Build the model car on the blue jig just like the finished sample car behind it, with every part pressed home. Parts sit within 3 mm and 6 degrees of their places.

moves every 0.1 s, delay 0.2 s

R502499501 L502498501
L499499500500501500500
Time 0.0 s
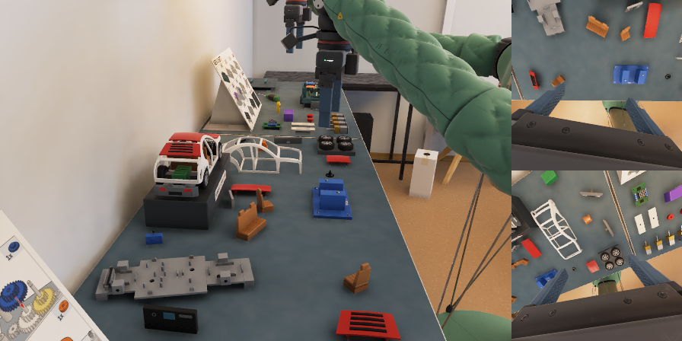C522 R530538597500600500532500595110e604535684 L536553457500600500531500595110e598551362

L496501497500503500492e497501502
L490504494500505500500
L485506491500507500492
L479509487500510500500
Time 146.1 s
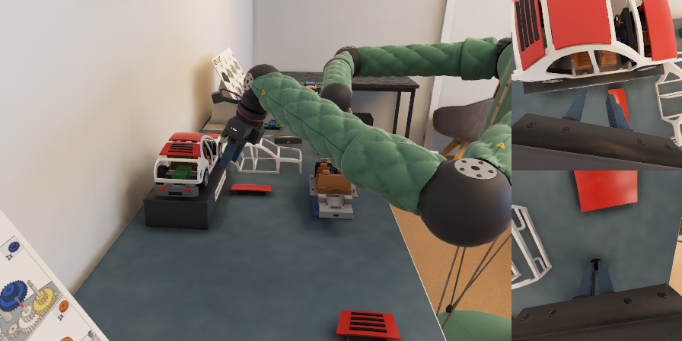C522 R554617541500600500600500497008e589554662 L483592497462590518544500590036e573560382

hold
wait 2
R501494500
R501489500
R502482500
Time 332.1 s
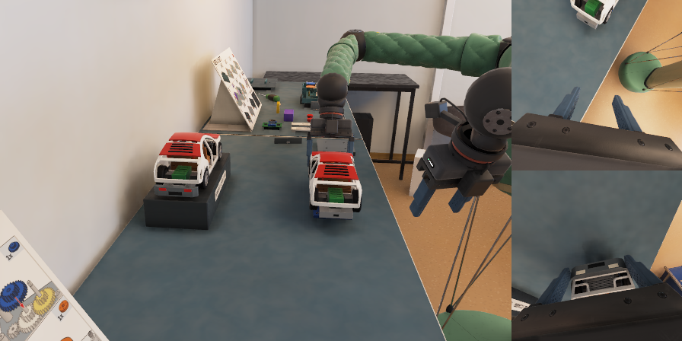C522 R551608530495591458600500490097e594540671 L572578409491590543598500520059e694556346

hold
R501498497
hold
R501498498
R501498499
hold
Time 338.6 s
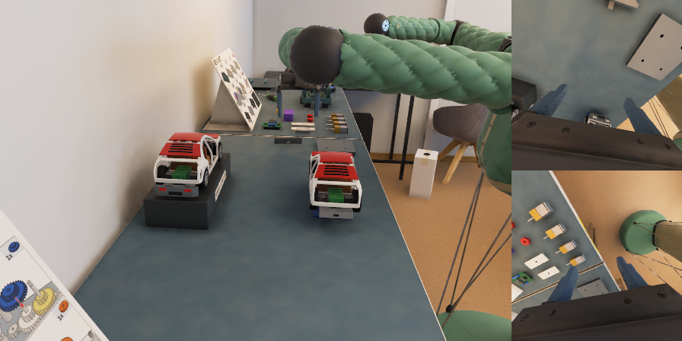C522 R606577655495599486594500466071e715534728 L533586583501596471600501506103e533524469

L496508545496501500500
L496511536497501500500e505511550
L498513527498501500500
L499516522
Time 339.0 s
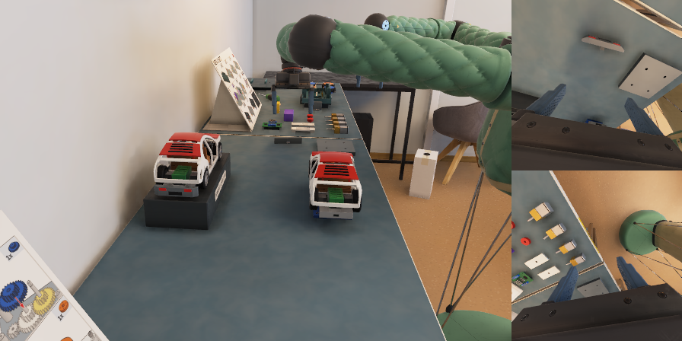C522 R606577655495599486594500466071e715534728 L530589603502594465600500505107e534520494

L499519518500500500500
L499522515
L500524513e503517525
L500525512
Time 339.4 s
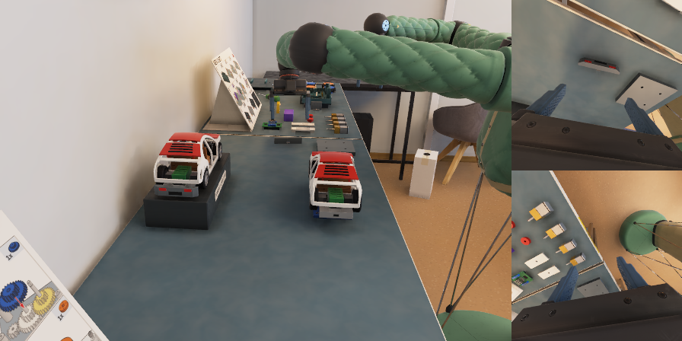C522 R606577655495599487594500466071e714534728 L529598613502593463600500505107e535525507

L500523511
L500517507
L501510504
L500504501
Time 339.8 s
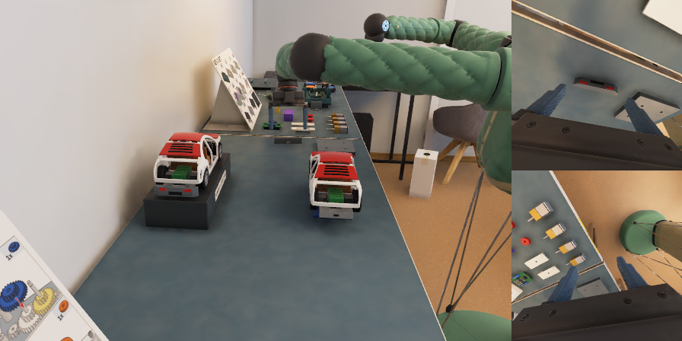C522 R606577655495599486594500466071e715533728 L529608618502593463600500505107e536531514

hold
hold
hold
hold
hold
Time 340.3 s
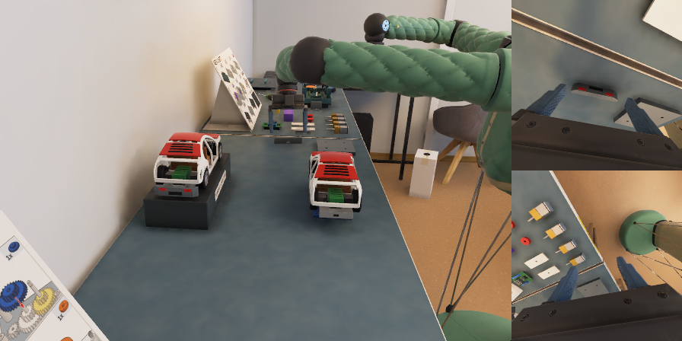C522 R606577655495599486594500466071e715533728 L529610619502593463600500505107e536533515

R500498497 L500498498
L500498497
hold
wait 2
L501502498
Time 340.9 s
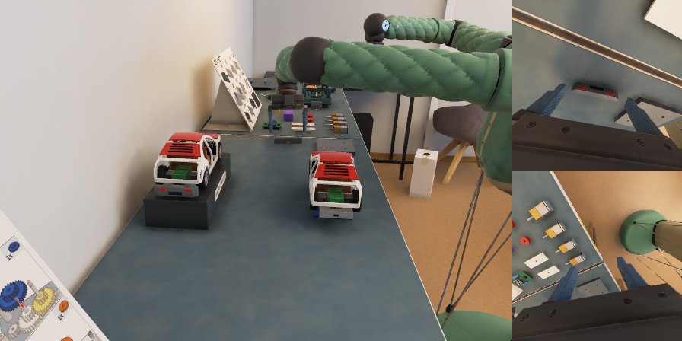C522 R605577654495599486594500466071e714533728 L529610619502593463600500505107e536533515

L501506496
L500509494499501501500
L500509493
L501508494500500500500
L501506496
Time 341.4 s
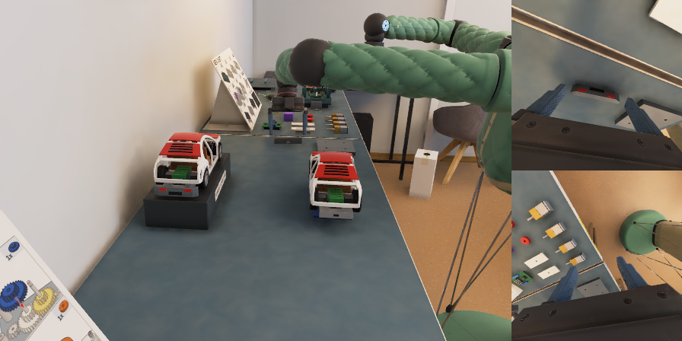C522 R605577654495599486594500466071e714533728 L528613618501593462600501504107e536534514

L501505497e502504506
L501504497
L501502497
hold
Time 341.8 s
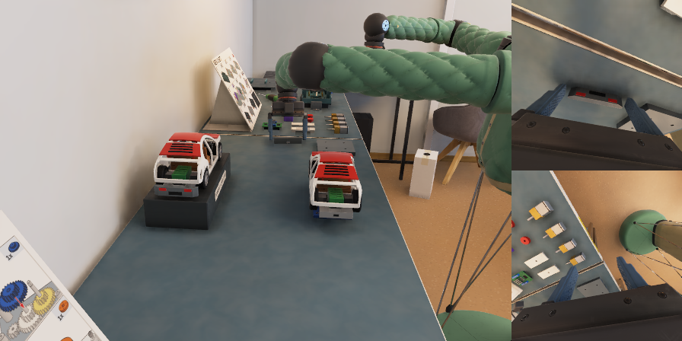C522 R605577654495599486594500466071e714534728 L528617616501593462600501504107e536535513

hold
hold
L501499499500500500493
L501500500500500500460
L501499500500500500460
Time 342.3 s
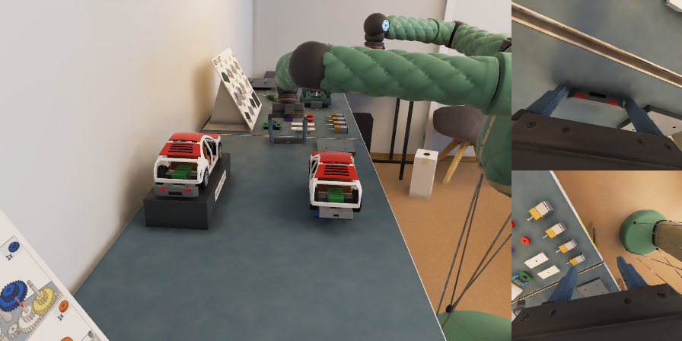C522 R605577654495599486594500466071e714534728 L528617616501593462600501504107e536536513

L501498499500500500460
L501498498500500500490
L501499498500500500490
L500499499500500500490
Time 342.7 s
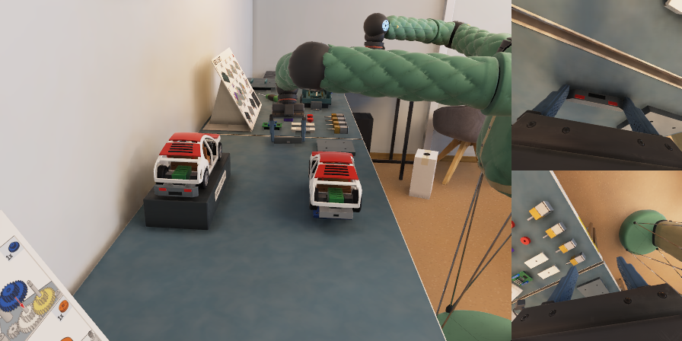C522 R605577655495599486594500466071e714534728 L529618616501593462600500504097e536536513

hold
L501498499
hold
hold
hold
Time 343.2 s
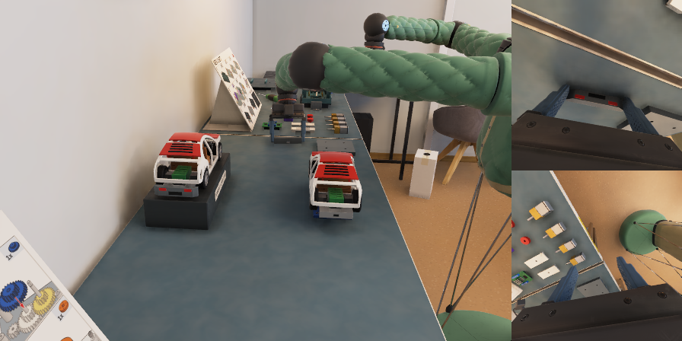C522 R605577654495599486594500466071e714534728 L528618616501592462600500504097e536536513

L501494499
L501489499
L500484499
L500482498
L500483496501499501500
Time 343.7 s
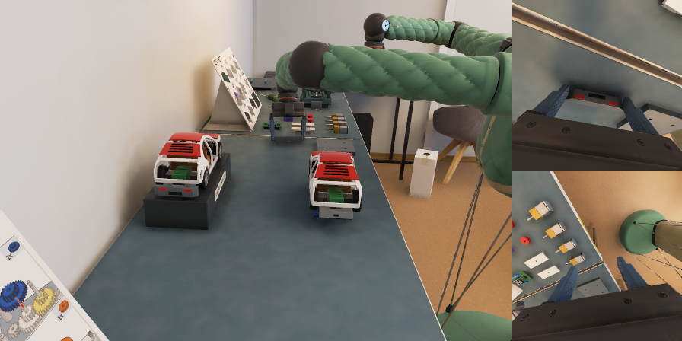C522 R605577654495599486594500466071e714534728 L529616616501592462600500504097e536535513

L501484493501497501500
L501485487502494502500
L500485481502491503500
L500483475503488504500e496491477
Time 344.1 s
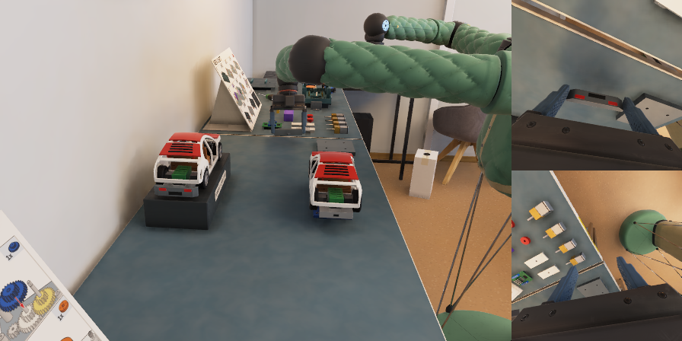C522 R605577654495599486594500466071e714534728 L529609615501593463600501506097e536532511

L500482471504486504500
L500481468504485505500
L500480466504483505500
L500479466504483505500e498490465
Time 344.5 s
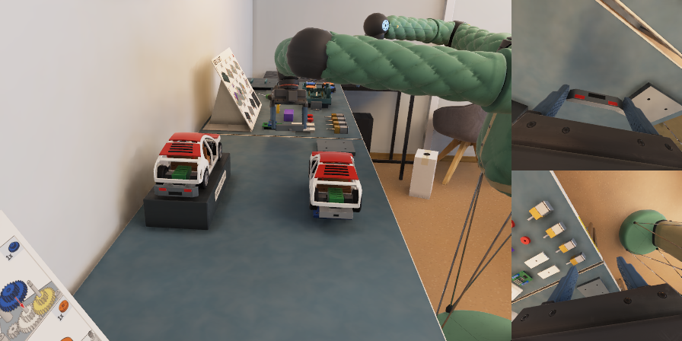C522 R605577654495599486594500466071e714534728 L528603605501595467597507523097e534527498

L500480465504483504500
L500480465504483504500
L500480465504482504500e502493462
L500479466504483503500
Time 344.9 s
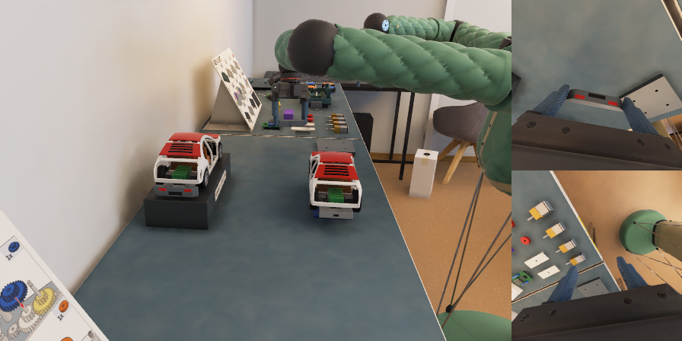C522 R605577654495599486594500466071e714534728 L528595591501596474588512546097e533521480

L500480466504483503500
L500480466504483503500e506493464
L500480467504483503500
L500480467504483502500
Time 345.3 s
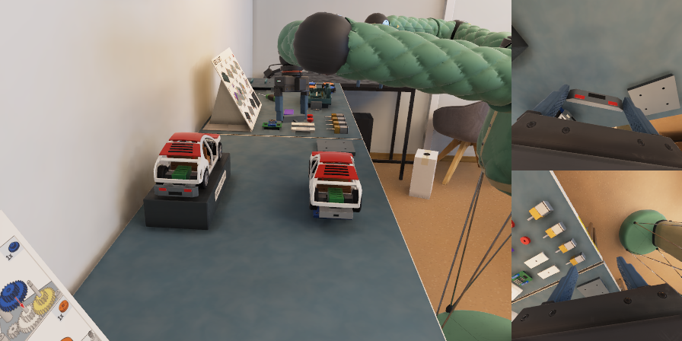C522 R605577654495599486594500466071e714534728 L528586576502598480572513568097e535518461

L500480466504483502500
L500482464504482502500
L501485463504483501500e512498462
L502490462504483501500
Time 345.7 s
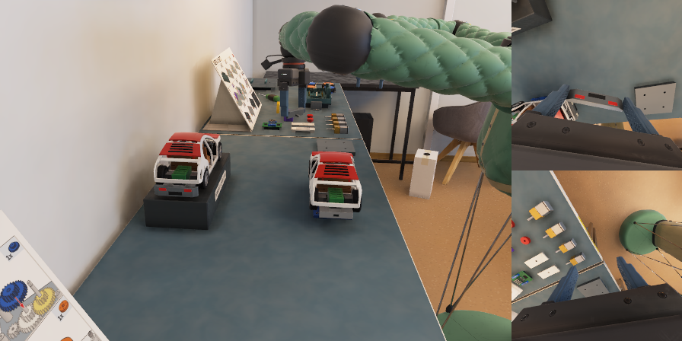C522 R605577654495599486594500466071e714534728 L528578562502599487551510585097e539514443

L503494460504482501500
L504497458504482501500
L505498457504483500500e520507457
L505499457504483500500
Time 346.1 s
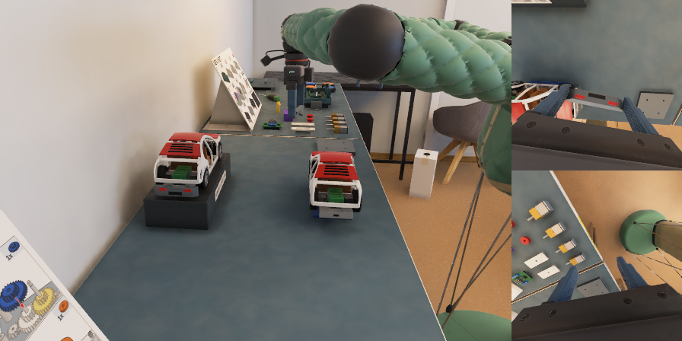C522 R605577654495599486594500466071e715534728 L528574546502600494527505596097e546514424

L505499456504482500500
L505499457504483499500
L505499457504483499500e527511460
L505500457504483499500
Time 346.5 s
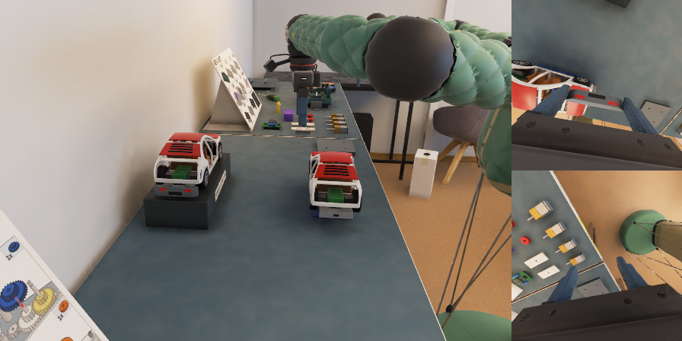C522 R606577654495599486594500466071e715534728 L530574527502600501500499600097e557518403

L504499456504482499500
L504499456504482498500
L504498457504482498500
L504499458504483497500e533512470
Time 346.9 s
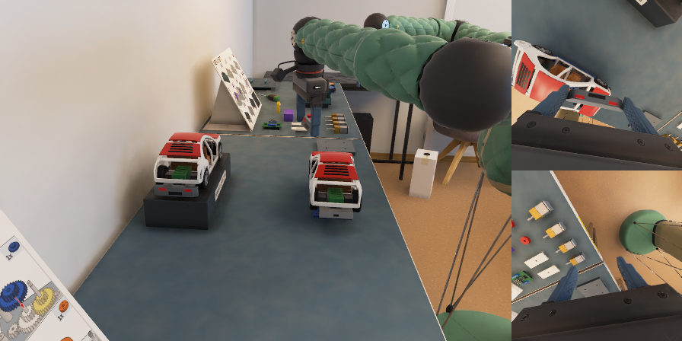C522 R605577654495599486594500466071e715534728 L532574509503600508475493596097e571524385

L504499457504483497500
L505499458503483497500
L506499458503483497500
L505499457504482497500
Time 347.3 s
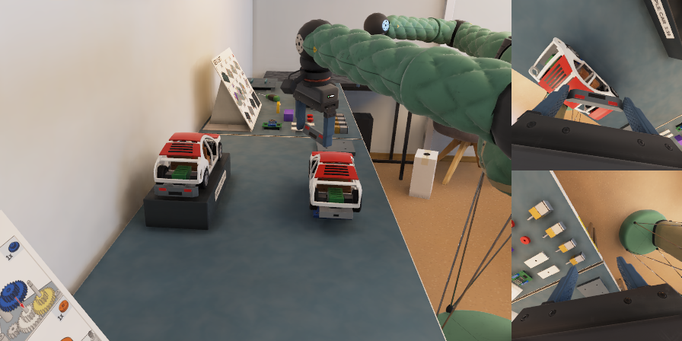C522 R605577654495599486594500466071e715534728 L534574491504599515450489586097e587530369

L505499458504483496500
L505501458504483495500
L505503461503483496500
L506509466503483496500
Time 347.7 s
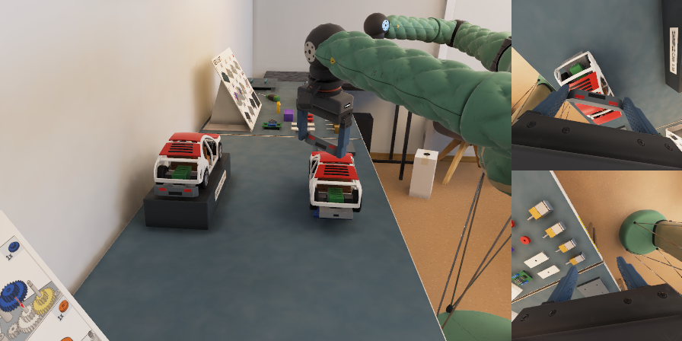C522 R605577654495599487594500466071e714534728 L536574472504598522429487569097e605537358

L506516473503484496500
L506525478504484495500
L507530482504484495500
L508532484503484495500e521511495
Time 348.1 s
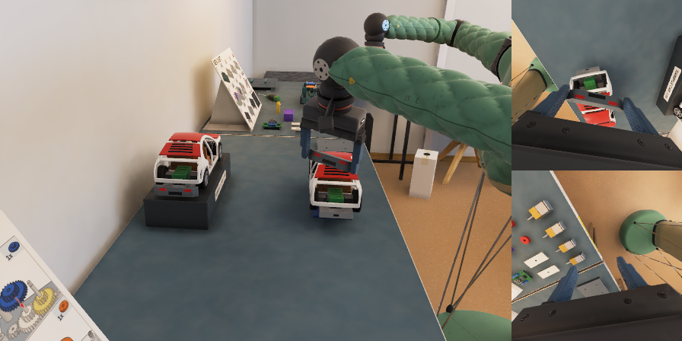C522 R605577654495599487594500466071e714534728 L538579457504596528413490549097e621544351

L508532485503485494500
L507529486504486495500
L506525489503488496500
L505521493502491497500
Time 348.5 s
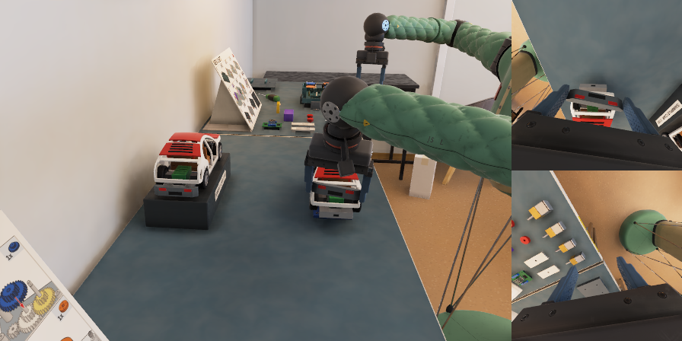C522 R605577654495599487594500466071e714534728 L541593450505594534404495526097e632548347

L504517498501494498500
L503515504501496499500
L502513509
L502509511
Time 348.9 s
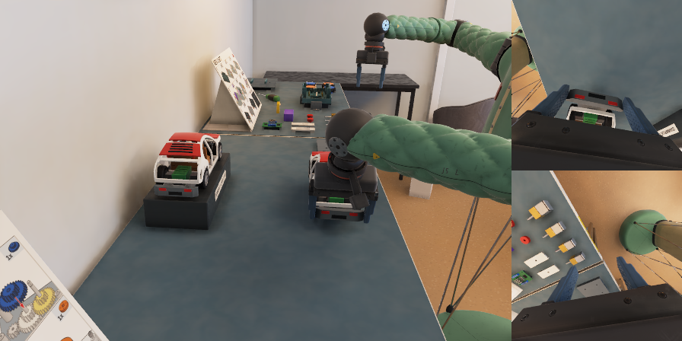C522 R605577654495599487594500466071e714534728 L543603447504592538401500512097e638549346

L502505511
L502501510500500500500
L502499509
L501498506
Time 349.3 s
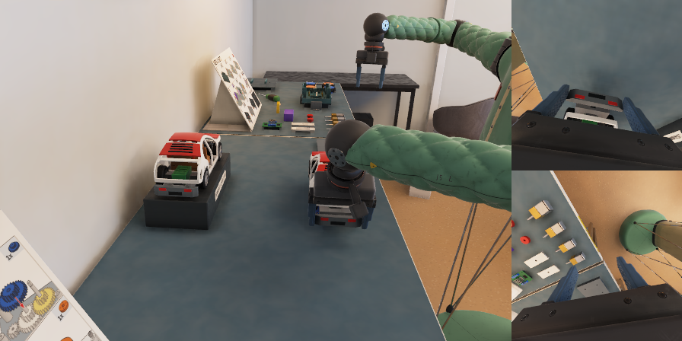C522 R605577654496599487594500466071e714534728 L543608451504592539401500510097e636549346

hold
hold
hold
hold
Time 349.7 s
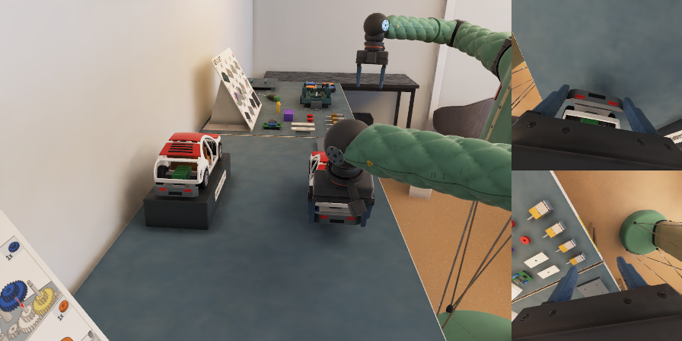C522 R605577654495599487594500466071e714534728 L543608453504592539401500510097e634548347

hold
L502499501
hold
hold
L501498501
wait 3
L501498502
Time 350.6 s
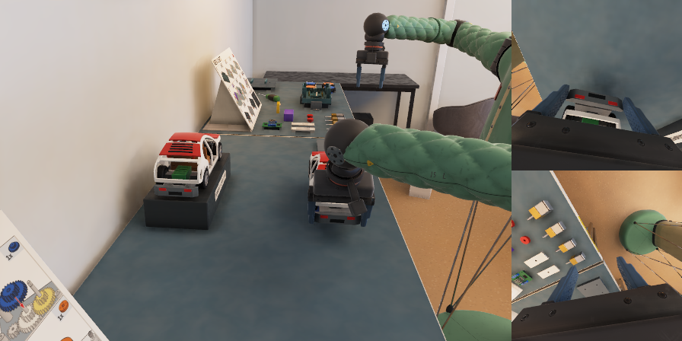C522 R605577654495599487594500466071e714534728 L543608454504592539401500511097e633548347

L501498502500499500500
L501499502
L502499502
L502498503
L501498503
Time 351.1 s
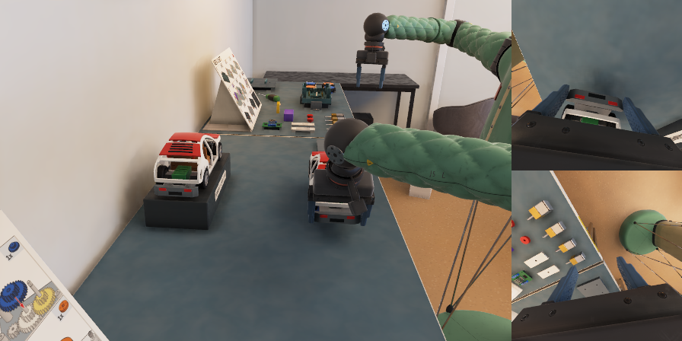C522 R605577654495599487594500466071e714534728 L543608454504592539400500510097e633548347

L501499503
L501498503
L501498503
hold
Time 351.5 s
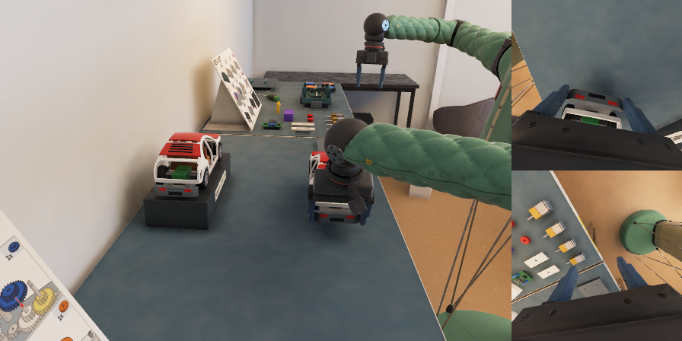C522 R605577654495599487594500466071e714534728 L543609455504592539400500510097e632548347

L501498501500500500500
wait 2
L501498501
L501498502
L502498503
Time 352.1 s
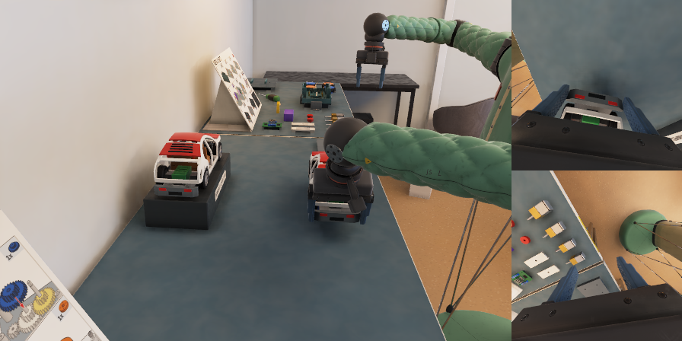C522 R605577654495599487594500466071e714534728 L543608456504592539400501510097e632548347

L501498503
L501498503
L501498503
L501499503
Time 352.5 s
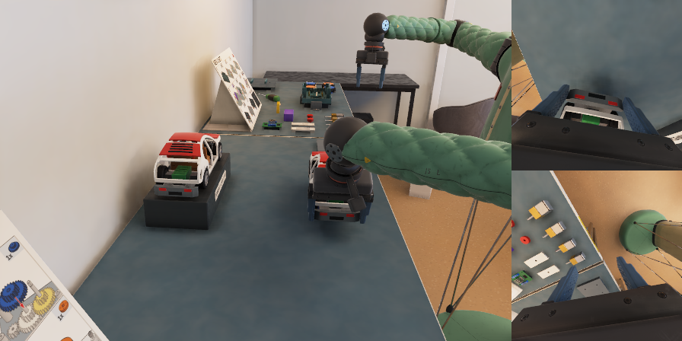C522 R605577654495599487594500466071e714534728 L543608457504592539400501510097e631548348

L501499503
L501499504
hold
L501499504
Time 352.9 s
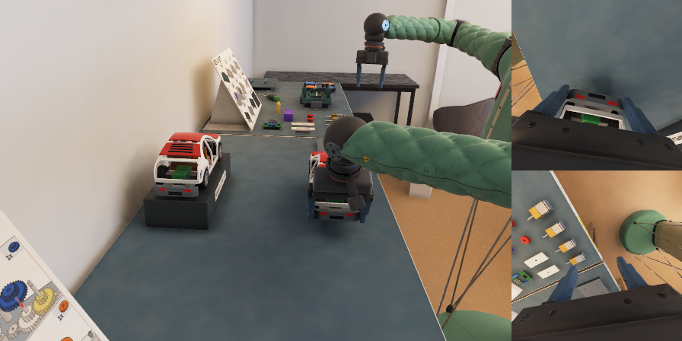C522 R605577654495599487594500466071e714534728 L544609458504592538401501510097e630547348

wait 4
L501499503
L501498502
L501498501
hold
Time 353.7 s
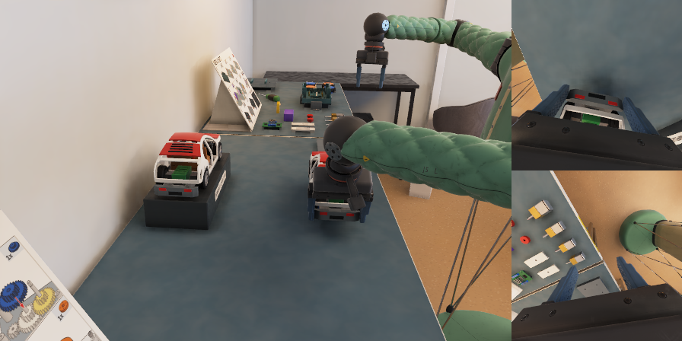C522 R605577654495599487594500466071e714534728 L544608458504592538401501510097e630547348

hold
L501498501501500500514
hold
hold
hold
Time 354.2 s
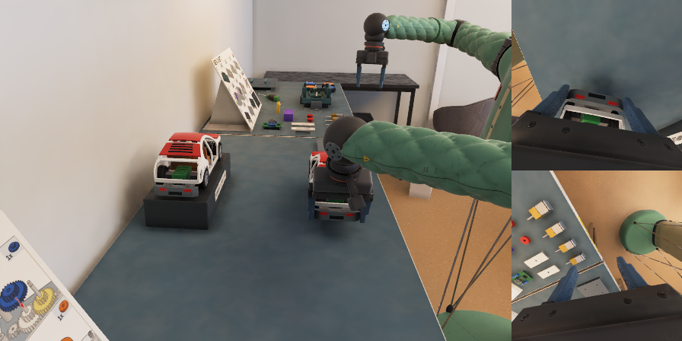C522 R605577654495599487594500465071e714534728 L544608458505592538401501510097e630547348

hold
L501496500
L500493499
L499491499
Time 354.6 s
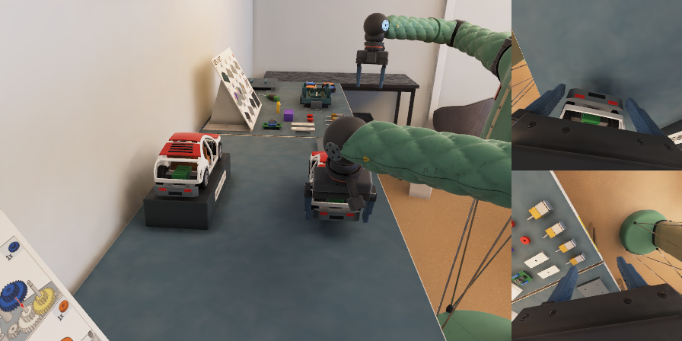C522 R605577654495599487594500466071e714534728 L544608458505592539401501510110e630547348

L499491500
L500491502
L501493504
L501494505
